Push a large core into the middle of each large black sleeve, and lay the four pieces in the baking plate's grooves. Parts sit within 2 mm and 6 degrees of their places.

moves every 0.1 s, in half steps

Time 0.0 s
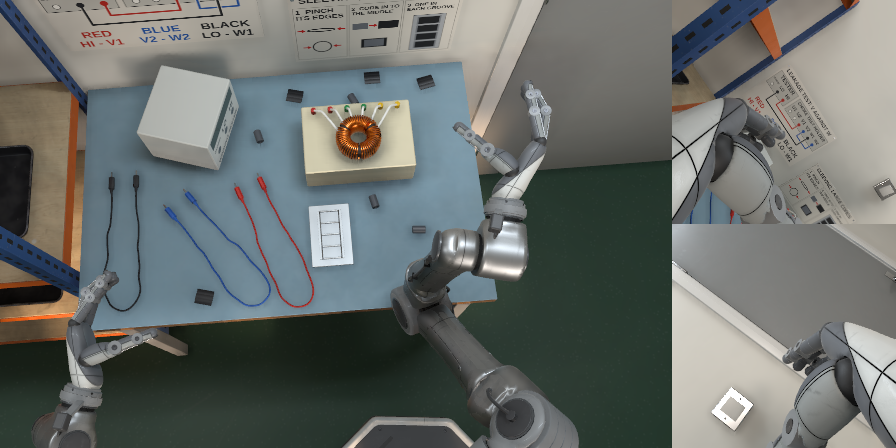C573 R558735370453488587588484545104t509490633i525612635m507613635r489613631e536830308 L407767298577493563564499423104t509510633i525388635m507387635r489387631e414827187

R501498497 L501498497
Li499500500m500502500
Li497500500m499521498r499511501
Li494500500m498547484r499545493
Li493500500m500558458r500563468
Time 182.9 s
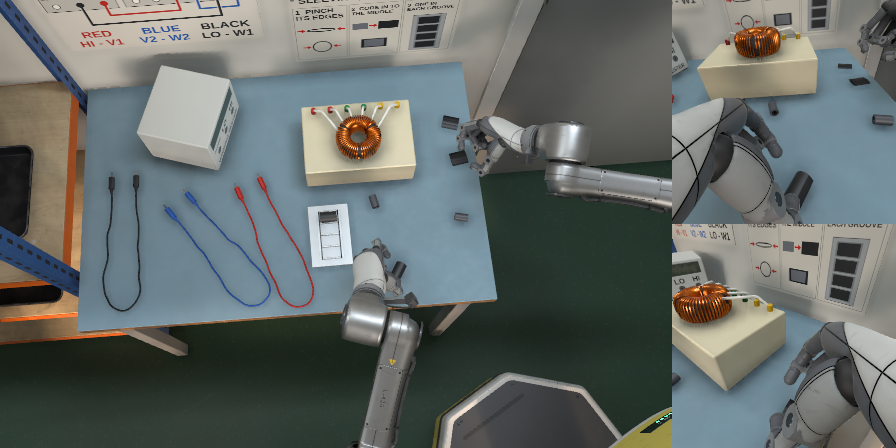C573 R565829390448582477460500592020t515525622i517576623m507547580r489543571e683792343 L522836330547587513529499404027t515479622i517419623m507453580r489456572e506810210

R547552550500540500500 L493500509502556495500
R534542535501530502500 L492500512502556495500
R519524518 L492500512500556496500
R509512505502506499500 L494500511501556497500
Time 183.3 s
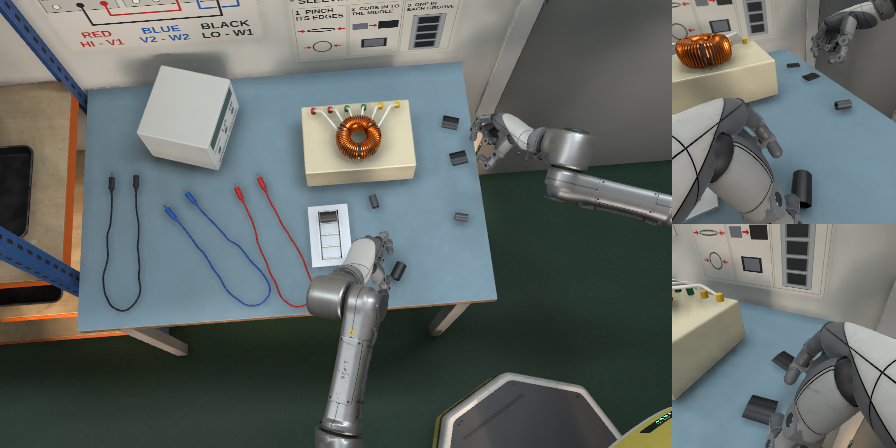C573 R571836397444582486476500597020t515525622i517576623m507547580r489543571e684799337 L521837331551586494489499401027t515480622i517419623m507453580r489456572e495797220

L496500510501552497500
L497500508500548496500
L499498507498538496500
L500498504499528498500
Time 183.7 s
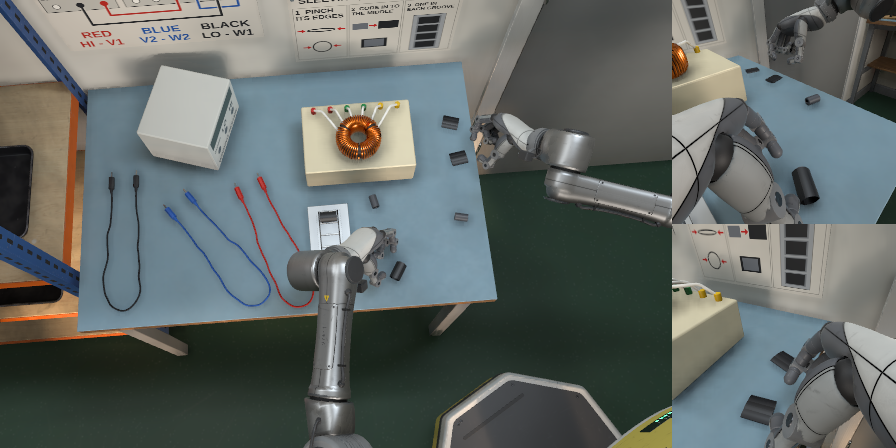C573 R571836397444582487477500597020t515525622i517576623m507547580r489543571e683800336 L520837333549585479459500409027t515480622i517419623m507453580r489456572e494790233

L501498502500516500500
hold
hold
hold
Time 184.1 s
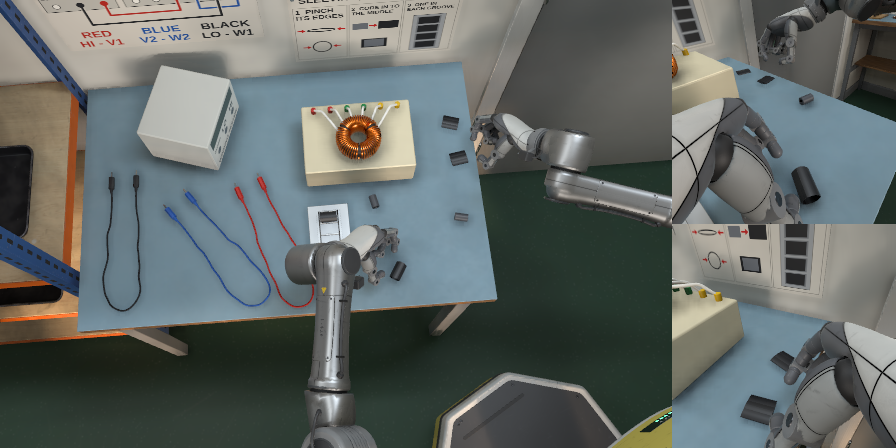C573 R571836397444582487477500597020t515525622i517576623m507547580r489543571e683800336 L521837333547585476455500411027t515480622i517419623m507453580r489456572e495789237

R499498498 L513506490
L528514484
L532524482500502500500
L524528485
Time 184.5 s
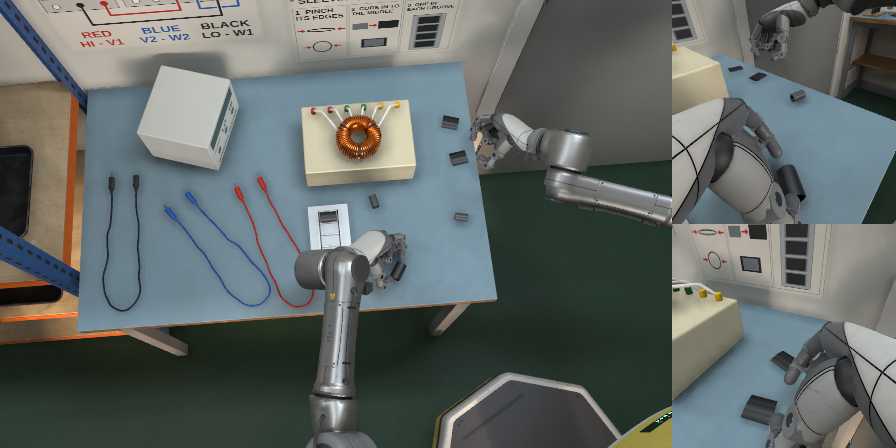C573 R571836397444582487477500597020t515525622i517576623m507547580r489543571e683800336 L525840331547585476455500411027t515480622i517419623m507453580r489456572e495791234

L514528492
L505522496
L501510497
hold
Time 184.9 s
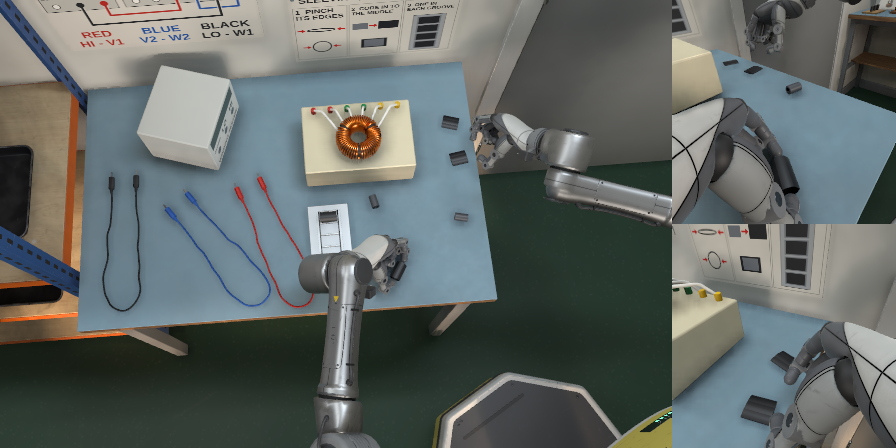C573 R571836397444582487477500597020t515525622i517576623m507547580r489543571e683800336 L526845330547585476454500411027t515480622i517419623m507453580r489456572e497794234

L499498498
hold
Lt500498500i500501500
L502498499t501494500i500504501
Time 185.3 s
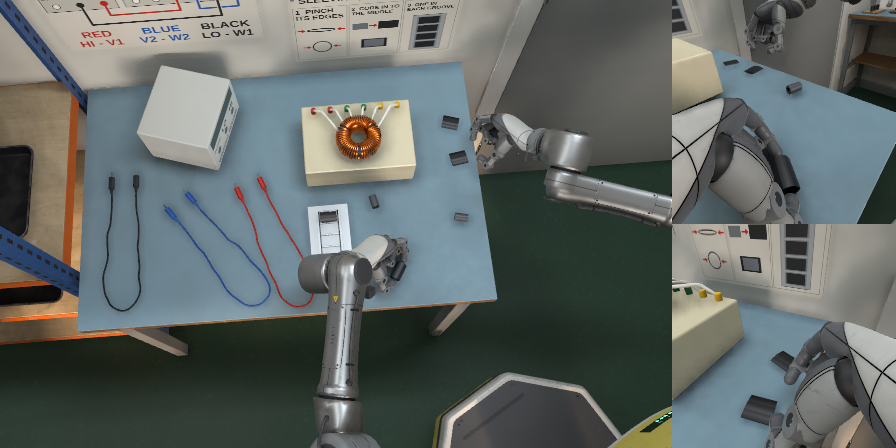C573 R571836397444582487477500597020t515525622i517576623m507547580r489543571e683800336 L526845330547585476454500411026t515479622i517420623m507453580r489456572e497794234

hold
Lt501495500i501505500
Lt500500499i500501500
Lt500497499i501504498m500500499r500500499
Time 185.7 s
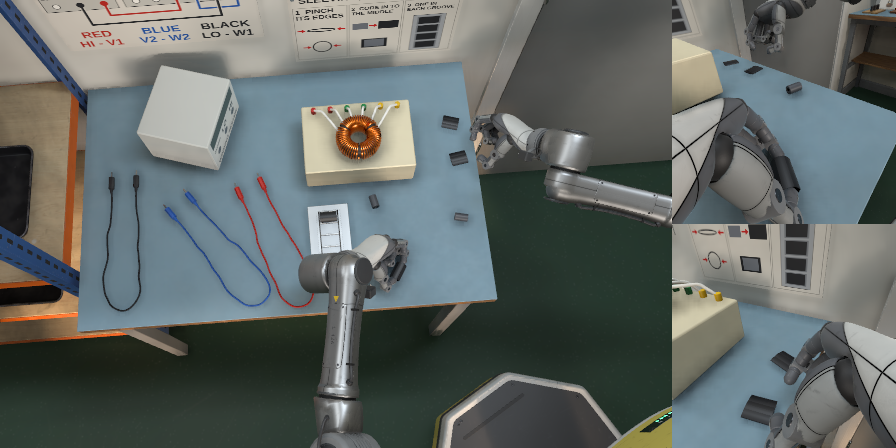C573 R571836397444582487477500597020t515525622i517576623m507547580r489543571e683800336 L526845330547585476454500411019t516474622i517424624m507453580r489456571e497794234

Lt500494499i501507498m500500497r500500497
Lt500492499i501508498m500500496r500500497
Lt500494499r500500497
Lt500502501i500498502m500500502r500501502
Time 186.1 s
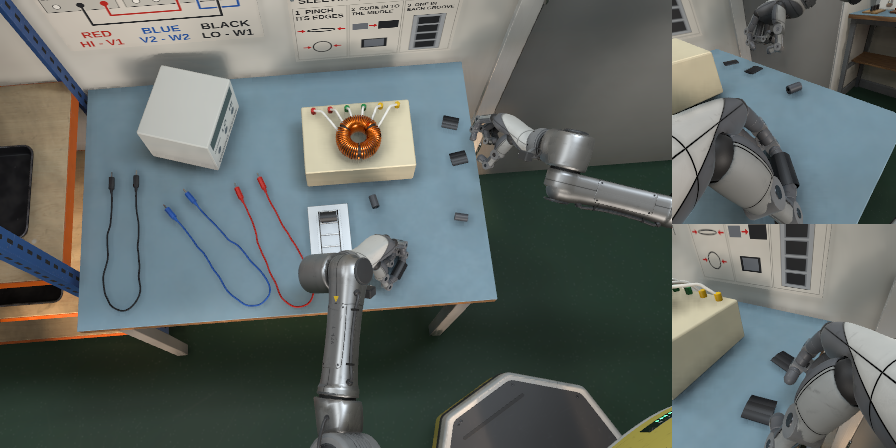C573 R571836397444582487477500597020t515525622i517576623m507547580r489543571e683800336 L526845330547585476454500411011t517469621i518430622m507453576r489456568e497794234

Lt499503501i499497502m500500504
Lt499503501r500500503
hold
hold
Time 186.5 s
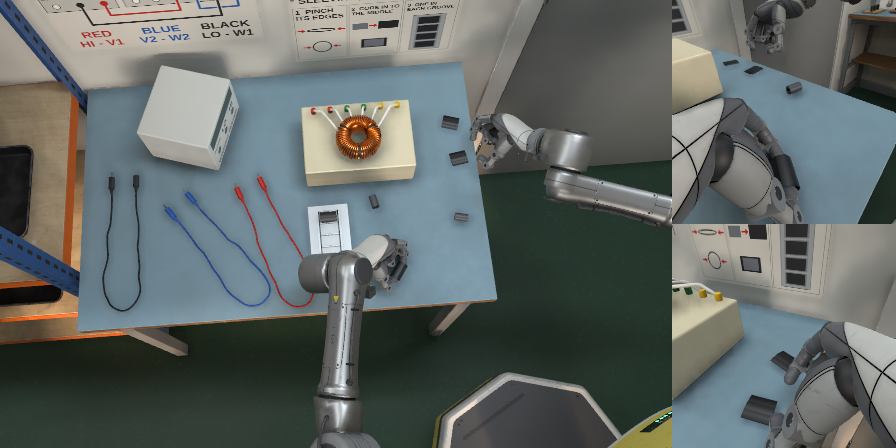C573 R571836397444582487477500597020t515525622i517576623m507547580r489543571e683800336 L526845330547585476454500411015t516472622i517427624m507453580r489457571e497794234

hold
L496474500500490500500
L486454504500480500500t500499500
L476458506500464500500i500501499
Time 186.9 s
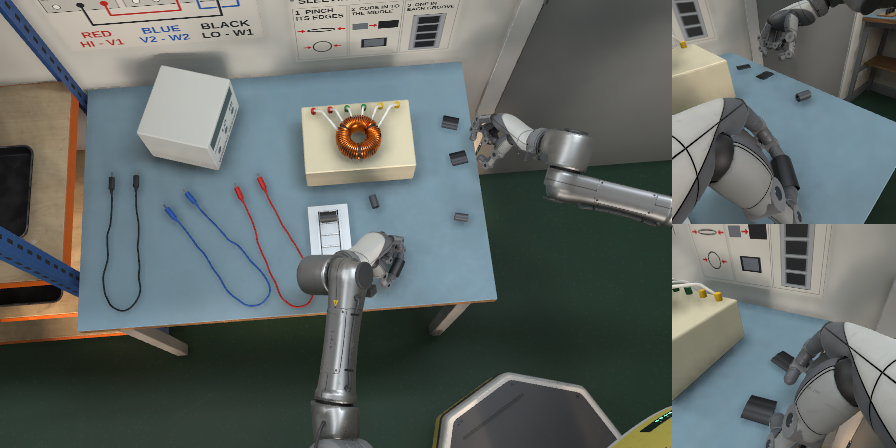C573 R571836397444582487477500597020t515525622i517576623m507547580r489543571e683800336 L524839331549585480463500407015t516472622i517427624m507453580r489456571e495793231

L469476509500452500500
L467488510500446500500
L466490512500444500500
L468490511500444500500
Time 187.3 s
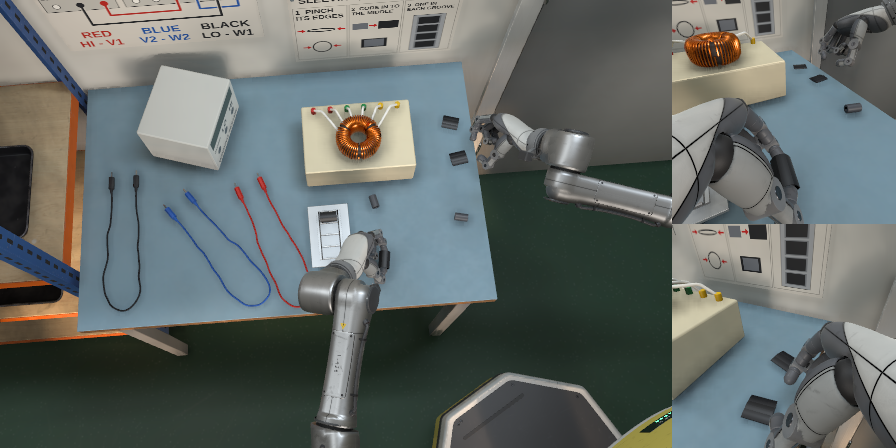C573 R571836397444582487477500597020t515525622i517576623m507547580r489543571e683800336 L517836334553585500501499400015t516471622i518427623m507453580r489456571e494795222

L468490511503444501500
L468494511503444501500
L471496512502444499500
L471496512500444500500
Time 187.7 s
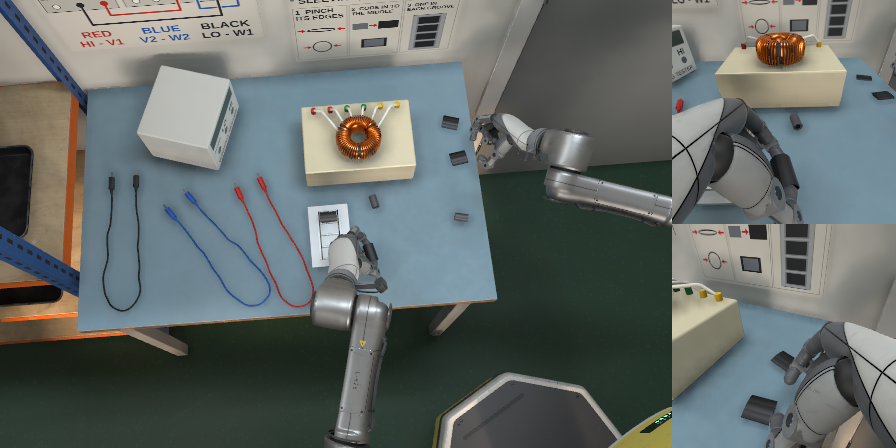C573 R571836397444582487477500597020t515525622i517576623m507547580r489543571e683800336 L510835338549585521539499408015t516471622i518427623m507453580r489456571e499802216

L471498512501444502500
L471498514501442502500
L473500514501442502500
L471502514501444502500
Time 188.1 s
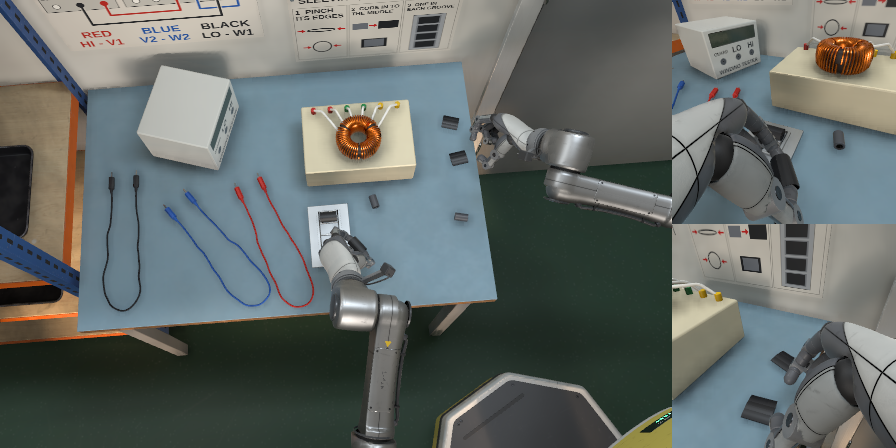C573 R571836397444582487477500597020t515525622i517576623m507547580r489543571e683800336 L503835342537585538573500431015t516471622i518427623m507453580r489456571e511812218

L471502514501444502500
L472504516500444500500
L474504515498444501500e559518553
L474506515499442503500e553510558
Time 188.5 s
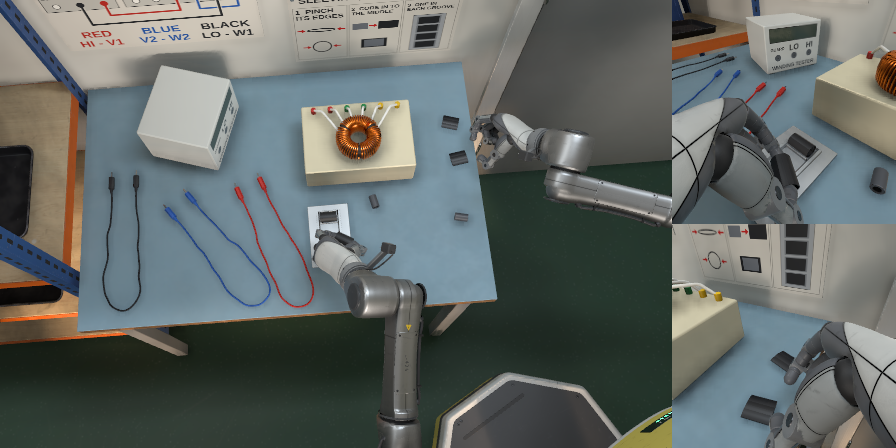C573 R571836397444582487477500597020t515525622i517576623m507547580r489543571e683800336 L497835345522585549591499459015t516471622i518427623m507453580r489456571e523818226

L474506515499442503500e535498557
L475506517499448503500e517486556
L476506515499454503500e502478551
L483506511500462500500e492478542
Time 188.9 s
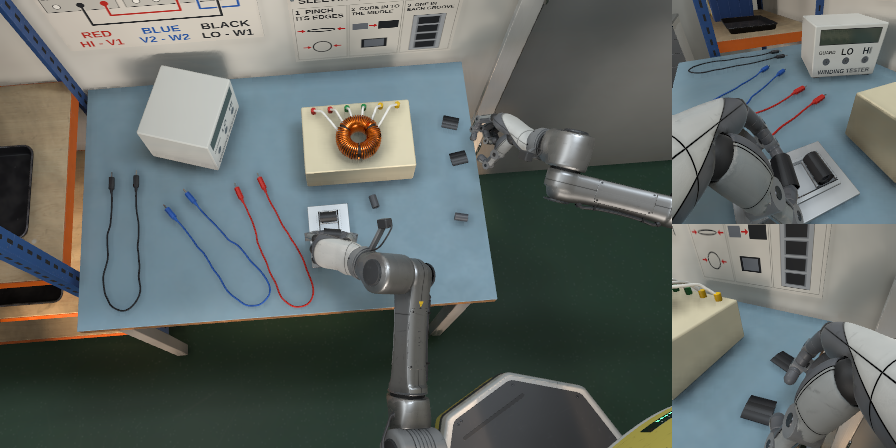C573 R571836397444582487477500597020t515525622i517576623m507547580r489543571e683800336 L490837349500585553600500499015t516471622i518427623m507453580r489456571e528816236

L487504505500472500500e485478532
L492500501498484501500e489484520
hold
L501498497500500500500
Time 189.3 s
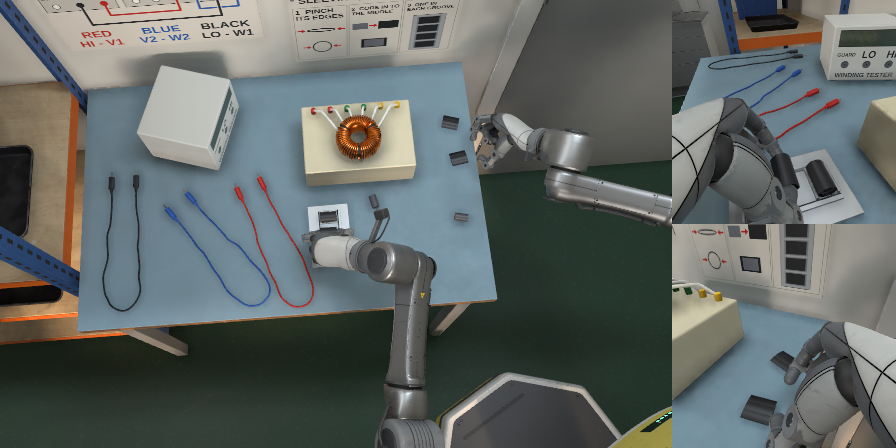C573 R571836397444582487477500597020t515525622i517576623m507547580r489543571e683800336 L489837350495585553600500509015t516471622i518427623m507453580r489456571e526814240

hold
hold
hold
L502504510500496500500
L503508523500494500500e497484529
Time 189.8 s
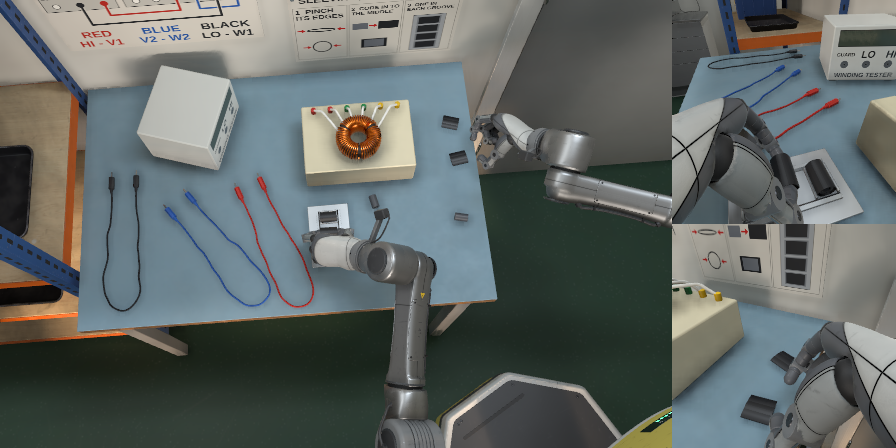C573 R571836397444582487477500597020t515525622i517576623m507547580r489543571e683800336 L489838351495585553600500510015t516471622i518427623m507453580r489456571e526813240

L504514524500494500500e488480527
L502520514e491484519
L502522506500498500500e500494511
L502518499
